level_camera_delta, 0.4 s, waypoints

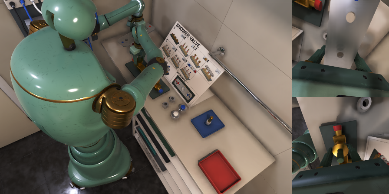R 7 889 856, 0 100 0, 78 0 62, 46. L -14 854 1051, 0 100 0, -70 0 72, 84. Base. Camera 1762, 5 84 55, 100 -6 0

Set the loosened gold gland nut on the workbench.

R499495501500491500490 L500499500500500500490 B500500500
